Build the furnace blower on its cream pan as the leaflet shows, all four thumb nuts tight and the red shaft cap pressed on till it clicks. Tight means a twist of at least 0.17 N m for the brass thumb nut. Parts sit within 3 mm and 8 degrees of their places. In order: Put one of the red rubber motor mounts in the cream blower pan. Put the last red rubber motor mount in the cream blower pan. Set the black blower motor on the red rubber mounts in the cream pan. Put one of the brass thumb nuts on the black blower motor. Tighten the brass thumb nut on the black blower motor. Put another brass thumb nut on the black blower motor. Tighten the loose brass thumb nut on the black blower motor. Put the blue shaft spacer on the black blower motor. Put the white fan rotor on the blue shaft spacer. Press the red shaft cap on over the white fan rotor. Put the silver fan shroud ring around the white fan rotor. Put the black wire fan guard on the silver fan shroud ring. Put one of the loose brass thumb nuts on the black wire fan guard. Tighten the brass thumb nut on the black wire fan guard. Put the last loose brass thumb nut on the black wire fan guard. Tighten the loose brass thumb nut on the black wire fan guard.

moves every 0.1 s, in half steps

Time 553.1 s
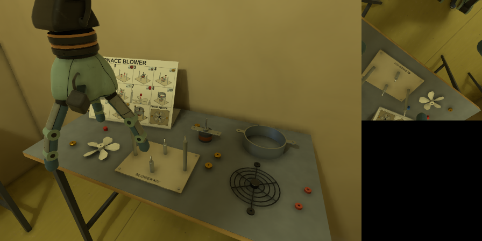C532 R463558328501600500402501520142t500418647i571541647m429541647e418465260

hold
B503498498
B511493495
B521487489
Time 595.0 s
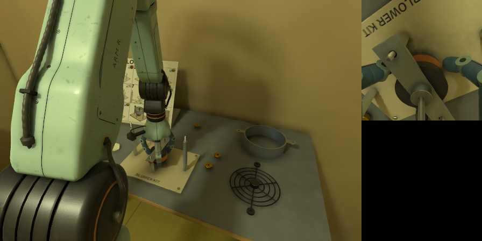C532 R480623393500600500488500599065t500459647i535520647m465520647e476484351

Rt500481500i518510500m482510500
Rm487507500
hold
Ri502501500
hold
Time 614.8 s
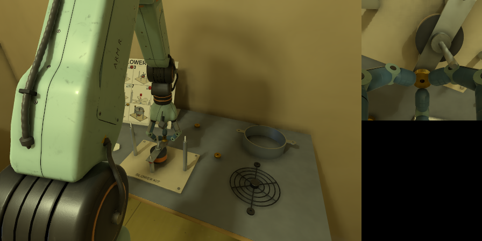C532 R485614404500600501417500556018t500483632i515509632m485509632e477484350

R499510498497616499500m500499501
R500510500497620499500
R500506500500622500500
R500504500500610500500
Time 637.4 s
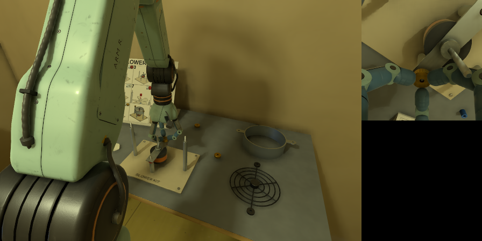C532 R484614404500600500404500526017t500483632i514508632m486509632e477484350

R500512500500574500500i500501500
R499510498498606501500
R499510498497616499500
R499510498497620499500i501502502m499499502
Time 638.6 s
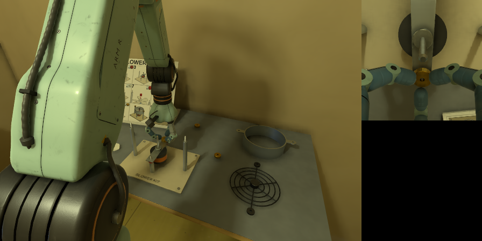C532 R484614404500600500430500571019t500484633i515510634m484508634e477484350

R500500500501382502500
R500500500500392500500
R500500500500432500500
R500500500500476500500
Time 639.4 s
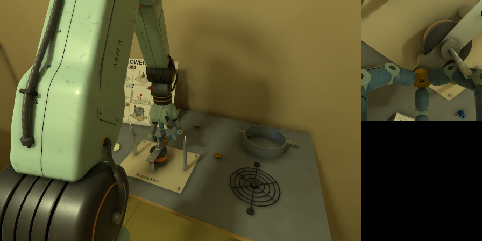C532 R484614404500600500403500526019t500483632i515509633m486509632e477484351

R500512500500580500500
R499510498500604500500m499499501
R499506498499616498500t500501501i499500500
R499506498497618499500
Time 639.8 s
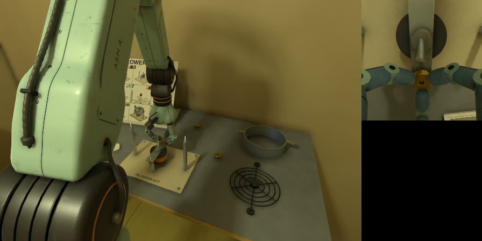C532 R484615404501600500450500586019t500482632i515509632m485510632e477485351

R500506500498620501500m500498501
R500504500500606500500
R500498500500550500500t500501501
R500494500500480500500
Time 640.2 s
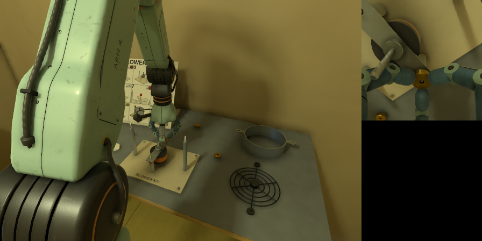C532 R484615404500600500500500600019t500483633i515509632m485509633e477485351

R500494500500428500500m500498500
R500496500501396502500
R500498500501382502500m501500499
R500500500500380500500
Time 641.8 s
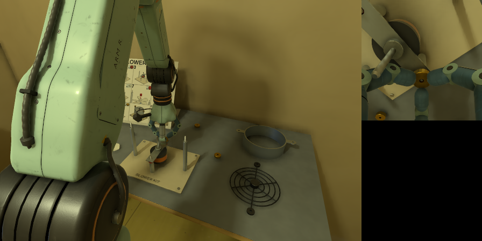C532 R484614404500600500499500600018t500483633i514508633m485508633e477484351

R500498500498428501500
R500500500500398500500t500500499
R500500500501384502500i500500499
R500500500501382502500t500501499i500499499m501500500
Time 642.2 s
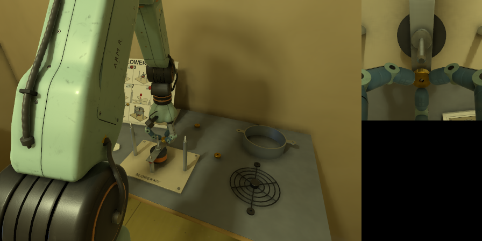C532 R484614404500600500430500572020t500482633i515509634m484509634e477484350

R500500500501380502500m501500499
R500502500500392500500
R500508500500452500500
R500512500500520500500m500500499
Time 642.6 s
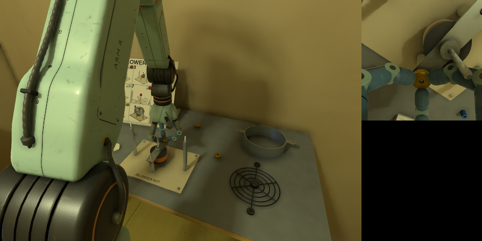C532 R484615404500600500404500527019t500483633i515508633m486509633e477484351

R500508500500574500500
R499508498499604498500m500499500
R499508498499618498500i499500500
R499506498500622500500
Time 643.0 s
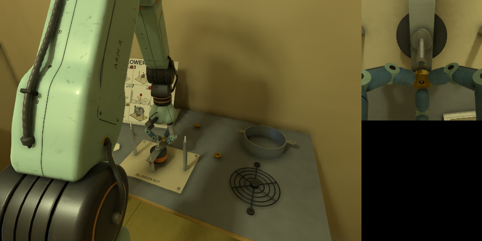C532 R484615404500600500449500586019t500483632i515509633m485509632e477485351

R500506500500622500500i499500500m500498500
R500506500498608501500
R500500500498550501500t500501500
R500494500500480500500
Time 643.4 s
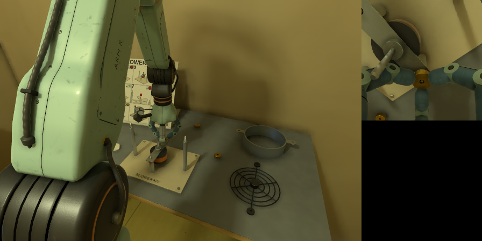C532 R484615404500600500499500600019t500483633i515509633m485508632e477485351

R499494498500428500500
R499496498500396500500
R500498500500384500500
R500500500501384502500m501500500
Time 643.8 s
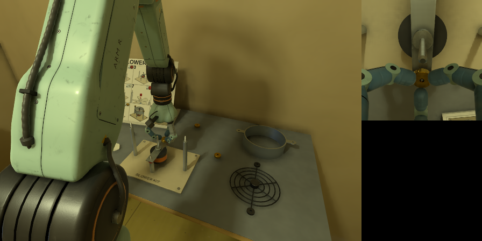C532 R484614404500600500430500571018t500483633i515509633m485508633e477484350

R500500500501382502500m501501500
R500500500500390500500m500501500
R500500500500430500500t500499500
R500500500500474500500
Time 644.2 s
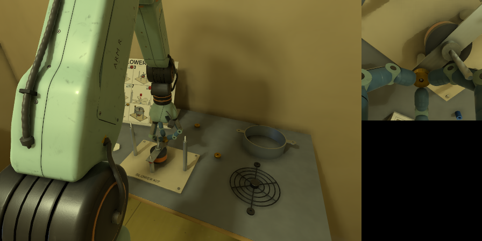C532 R484614404500600500401500515018t500483632i515509633m485508633e477484350

hold
hold
R500508500500522500500
R500514500500548500500
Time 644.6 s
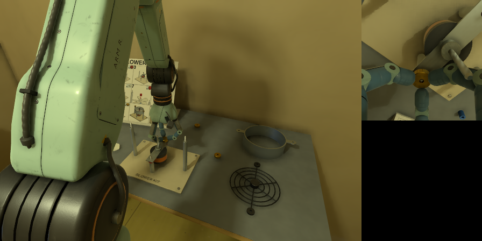C532 R484615404500600500403500526018t500482633i515509633m486509631e477484351

R500512500500580500500
R500508500500606500500t500501500
R499508498497616499500m498500503
R499508498497620499500
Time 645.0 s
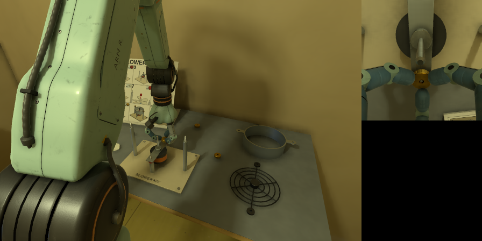C532 R484615404501600500449500586019t500482633i515509633m486509630e477485351

R499508498498620501500t500502500m498500504
R499506498500608500500
R499500498500550500500m497499505
R499496498498482501500
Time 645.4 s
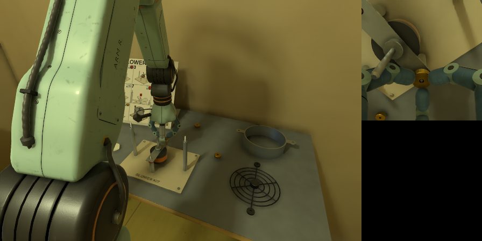C532 R484614404500600500499500600018t500483633i515509633m486509632e477484351

R500496500498428501500t500502499
R500500500501396502500
R500502500501382502500t500499500m498501502
R502500499500380500500t500499500m501501499
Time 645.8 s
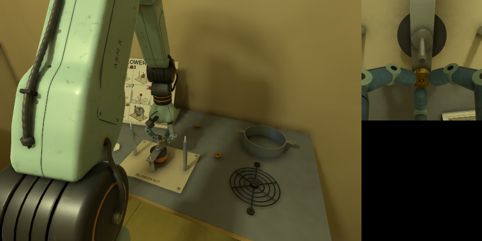C532 R484614404500600500430500571019t500484633i515509633m483508635e477484350

R500500500500382500500m501501498
R500502500501394502500
R500508500500452500500m501500498
R500512500500520500500
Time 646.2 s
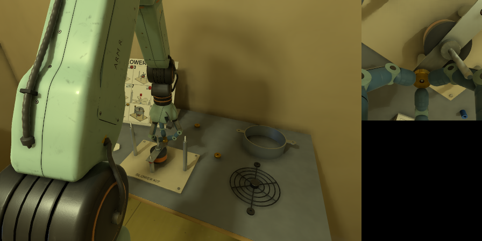C532 R485615404500600500404500526018t500483632i515509632m485509633e477484351

R500510500500574500500
R500510500499606498500
R499506498499618498500
R499506498500620500500
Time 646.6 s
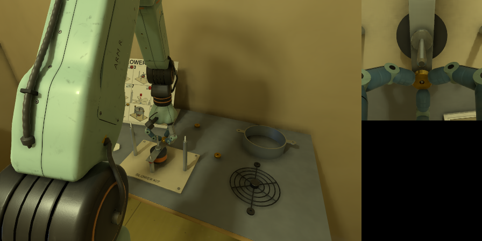C532 R484615404500600500449500586020t500482632i516508632m485511632e477485351

R500506500500620500500
R500504500498608501500m500497501
R500498500498550501500m500496501
R500492500500482500500i497501500m500496500
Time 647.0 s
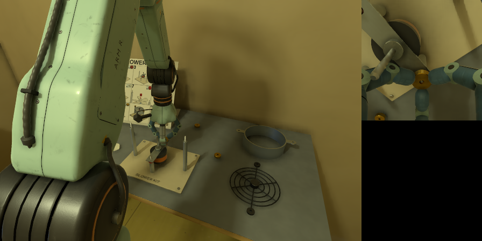C532 R484615404500600500499500600019t500482633i515509633m484509633e477485351

R500494500500430500500t500501500i497501500
R500496500500398500500t500501500i498500500m501499499
R500500500500386500500
R500500500501382502500i500499500m501501500
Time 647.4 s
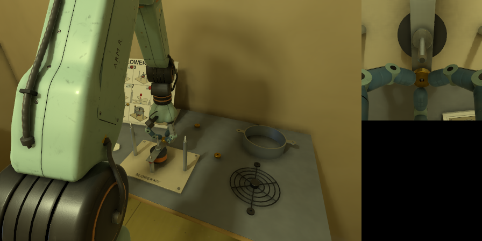C532 R484614404500600500430500572017t500483633i513509633m485507633e477484350

R500500500501380502500i501499500
R500500500500388500500
R500500500500432500500i501500500m500501500
R500500500500476500500
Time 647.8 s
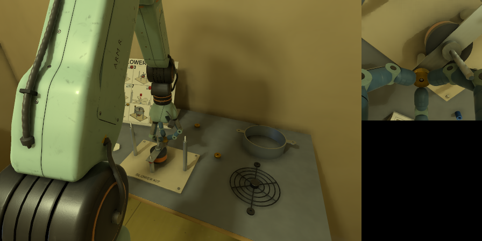C532 R484614404500600500401500515017t500483633i514508633m485508633e477484351

hold
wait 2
Rt500494500i505503500m495503500
Rt500491500i508505500m492504500
R500500500500502500500i507504500m493504500
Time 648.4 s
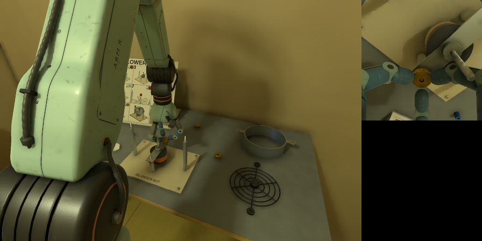C532 R484614404500600500401500515026t500478633i518511633m482511633e477484350

R500502500
R500508500500508500500
R500512500500516500500
R500514500501518502500
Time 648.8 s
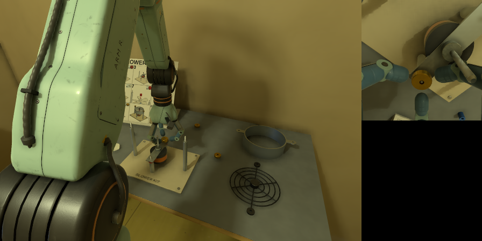C532 R484616404500600500402500521035t500474633i522513633m478513633e477485351

R500514500501516502500
R500510500500510500500
hold
hold
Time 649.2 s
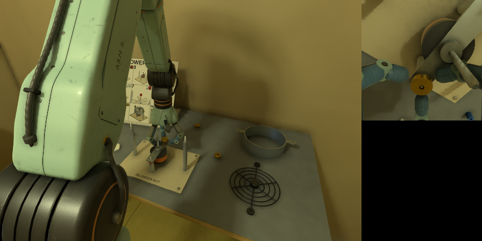C532 R484618404500600500404500529035t500474633i522513632m478513633e477486353

Rt500507500i495497500m506497500
Rt500503499i497499499m503498499
Rt500508496i489494494m511494494
Rt500514491i482490487m518489486
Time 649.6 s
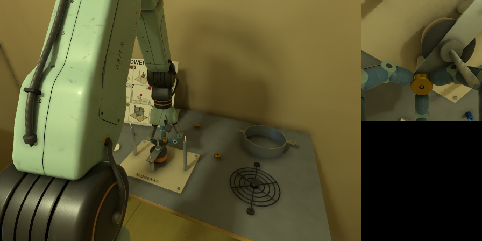C532 R484618404500600500404500529024t500481631i516510630m481511632e477486353

Rt500518489i478487482m524486479
R501498497500504500500
R501498497500522500500t500514491i480489484
R501498497500540500500
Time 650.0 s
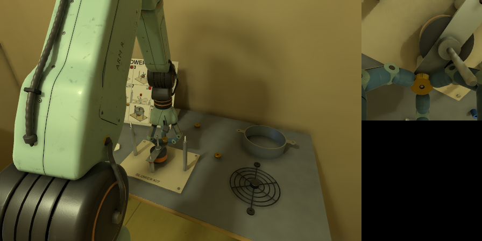C532 R484618405500600501408499539022t500482630i515509630m483512632e477486353

R500498496499548498500
R499498498499548498500i481488484m517487484
R499498498498548501500t500514490m515488487
R499498498500550500500
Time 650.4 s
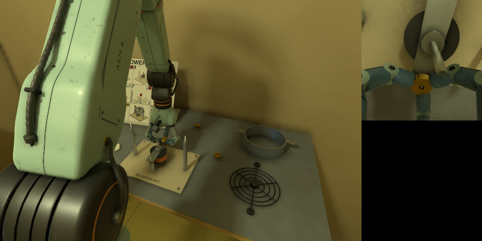C532 R485618404500600500428500569018t500483630i515510629m487510629e477486353

R499498498500550500500
R498498496500548500500
R499498498500536500500
R499498498500524500500i481488484m514486488
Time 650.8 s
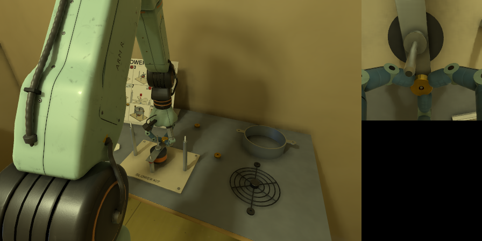C532 R484618404500600500451500587018t500483630i515508629m488511629e477486353

R499498498500518500500
R499498498500518500500
R502498499500518500500
R502498499500516500500m513483486
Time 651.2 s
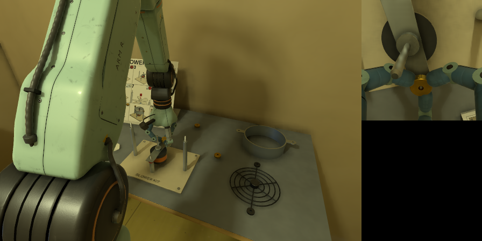C532 R484618404501600500462500593018t500483630i515506629m488512630e477486353

R502498499501516502500
R501498497501516502500
R499498498500518500500
R499498498500518500500t500514489i480493484m513484487
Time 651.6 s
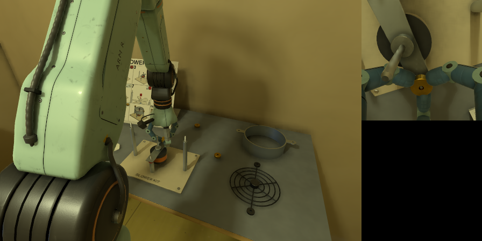C532 R484618404500600500474500597018t500483630i516505629m487510630e477486353

R499498498500516500500
R499498498500516500500
R500498500500516500500
R500498500500518500500
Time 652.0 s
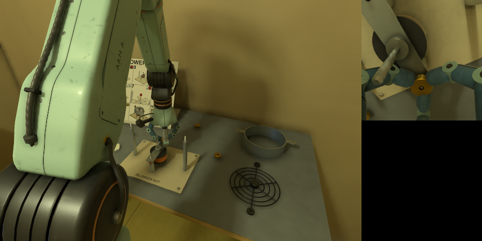C532 R484618404500600500485500599018t500483630i516505629m487510630e477486353

R499498498500518500500i479494484m512483487
R499498498500516500500
R500498500500516500500
R500500500500500500500
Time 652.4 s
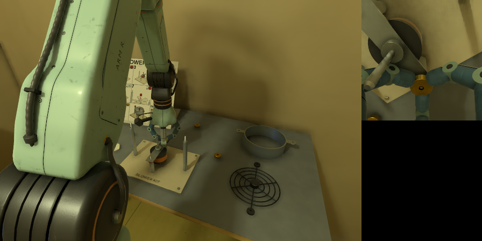C532 R484618404500600500496500600018t500483630i515506629m486509630e477486353

hold
hold
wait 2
R500500500500504500500
R500500500500518500500
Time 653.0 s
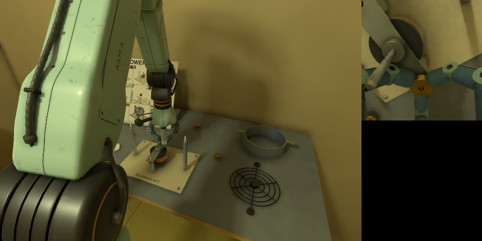C532 R484618404501600500493500600018t500483630i515506629m485508630e477486353

R500498500500532500500
R500498500500524500500i479494484m514485488
hold
Rt501516490i479493485m517486488
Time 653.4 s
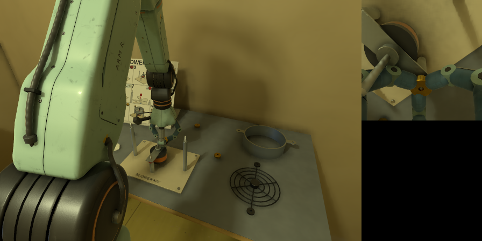C532 R484618404501600500508500600012t500486628i511507628m485501628e477486353

Rt501515492i481492486m517493491
Rt500513495i483488488m522500488
R501500502t500511496i484487489m519504491
Rt500511495i483486488
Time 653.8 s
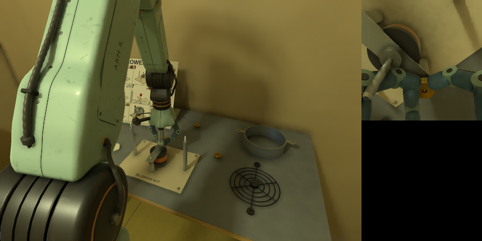C532 R484618403501600501508499600007t500492628i511509630m491492625e477485352

Ri481487485m516504492
Rt500510494i480486484
Ri480489484
Rt500510494i480495487m515502491
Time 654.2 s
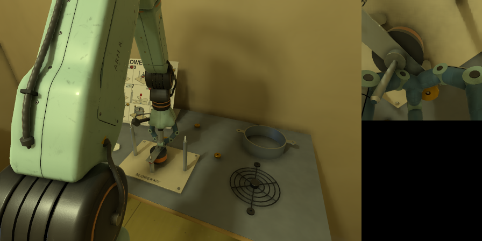C532 R484618401501600500508500600000t500496627i506497626m497493624e477485352

Rt500506496i487499492m510503494
Rt500505495
Rt500507495i487498492m510502494
R507500521t500500499i494501497m504506499
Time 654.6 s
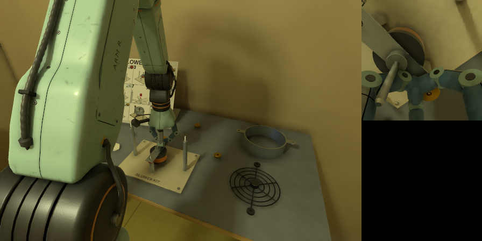C532 R483618401501600502508498600000t500497626i504497625m498493623e477485352

R507500521t500487506i509508504m489510506
Rt500480506i518513506m479516508
R508500518498496501500t500479507i519514507m479517508
R506502515497476503500t500482506i515514506m484516507
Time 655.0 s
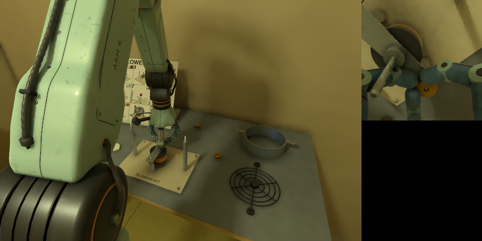C532 R484617403501600501507499600020t500482631i518503630m483498628e477485352

R502504510499454503500t500489502i509512503m489515505
R500502500500434500500t500496500i502506501m497509502
R499502498500422500500t500498500i499502500m501505500
R500500500500418500500i497500500m503501500
